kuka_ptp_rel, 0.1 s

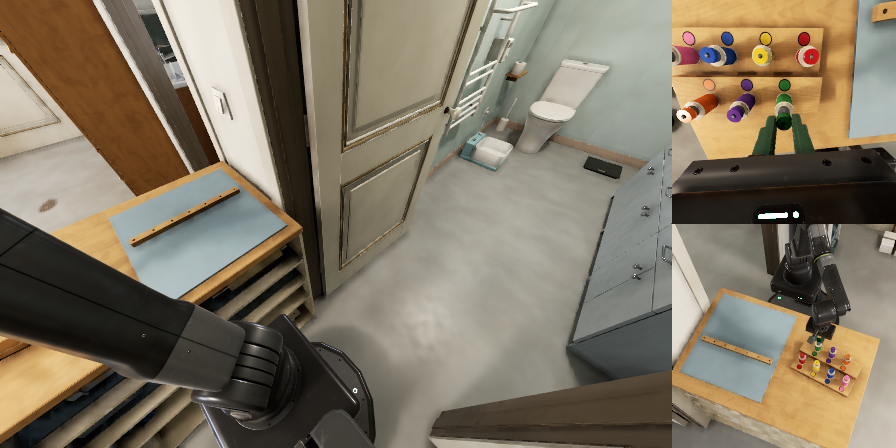R joints -38 30 75 0 75 41, 500 261 151, 0 0 -100, -5 -100 0, 19. Torso joints 396. Base. Head -45 48. Camera -113 -55 576, 47 -47 -74, -71 -71 0

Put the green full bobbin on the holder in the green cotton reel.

PTP_REL {A1 0.01, A2 0.08, A3 0.09, A4 0.00, A5 -0.17, A6 -0.01}
GRIP(0.3)
